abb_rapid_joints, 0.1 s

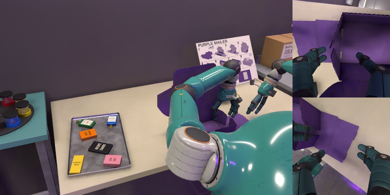R joints 97 84 -74 88 120 -71 79, 542 -294 68, -2 42 -91, 53 -77 -37, 83, tips 0 -50 146, 12 50 147, -12 50 147. L joints 114 10 -63 57 -101 97 167, 527 -132 73, 0 0 -100, -15 99 0, 75, tips 0 47 146, 12 -46 147, -12 -46 147. Torso joints 381. Base. Camera -347 452 713, 85 -21 -48, -25 -97 -1
T_ROB_R: MoveAbsJ [96.5,83.8,-74.3,88.3,120.3,-71.4,79.0], vmax, fine, tool0;
T_ROB_R: g_MoveTo 82.9;
T_ROB_R: Set_thumb [0.0,-50.4,146.0];
T_ROB_R: Set_index [11.5,49.6,146.7];
T_ROB_R: Set_middle [-11.5,49.7,146.7];
T_ROB_L: MoveAbsJ [113.8,10.5,-63.0,56.7,-101.2,97.3,167.4], vmax, fine, tool0;
T_ROB_L: g_MoveTo 75.4;
T_ROB_L: Set_thumb [0.0,46.8,145.5];
T_ROB_L: Set_index [11.5,-45.7,146.5];
T_ROB_L: Set_middle [-11.5,-45.6,146.6];
Set_torso [380.7];
Set_base [0.0,0.0,0.0];

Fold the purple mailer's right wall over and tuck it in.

T_ROB_R: MoveAbsJ [97.6,83.6,-75.3,89.9,118.0,-71.0,85.9], vmax, fine, tool0;
T_ROB_R: g_MoveTo 74.0;
T_ROB_R: Set_thumb [0.0,-45.7,146.0];
T_ROB_R: Set_index [11.5,44.6,146.7];
T_ROB_R: Set_middle [-11.5,44.7,146.7];
T_ROB_L: MoveAbsJ [111.2,12.4,-63.9,60.5,-102.1,96.1,168.3], vmax, fine, tool0;
T_ROB_L: g_MoveTo 76.0;
T_ROB_L: Set_thumb [0.0,46.7,145.7];
T_ROB_L: Set_index [11.5,-46.0,146.7];
T_ROB_L: Set_middle [-11.5,-45.9,146.8];
Set_base [0.0,-0.1,0.0];
